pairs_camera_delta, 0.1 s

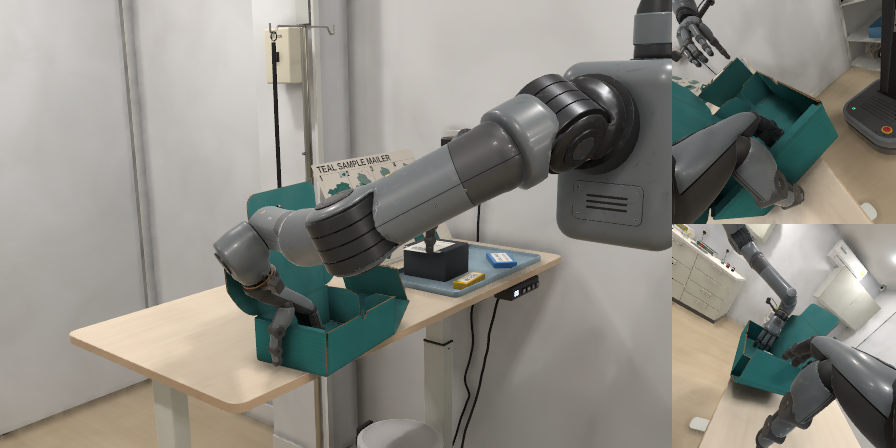R 151 37 1523, -24 97 -2, -78 -20 -59, 96, tips 17 -13 122, 29 106 123, 6 107 125, -18 107 121. L -71 225 1300, -1 99 17, -72 11 -69, 63, tips 17 -7 123, 27 -87 125, 6 -86 125, -16 -86 121. Base. Camera 1392, -3 -98 -21

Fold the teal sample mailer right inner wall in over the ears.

R: position x=-37 y=+20 z=-18 rotation rx=-5.4 ry=-8.1 rz=+3.8 thumb thumb_x=+0 thumb_y=+0 thumb_z=+0 index index_x=+0 index_y=+0 index_z=+0 middle middle_x=+0 middle_y=+0 middle_z=+0 ring ring_x=+0 ring_y=+0 ring_z=+0 | L: position x=-1 y=+20 z=-1 rotation rx=-2.7 ry=-0.2 rz=+0.6 grip=+4 thumb thumb_x=+0 thumb_y=+0 thumb_z=+0 index index_x=+0 index_y=+0 index_z=+1 middle middle_x=+0 middle_y=-7 middle_z=+4 ring ring_x=+0 ring_y=+0 ring_z=+0 | base forward=+0 left=+0 turn_left=+0.0
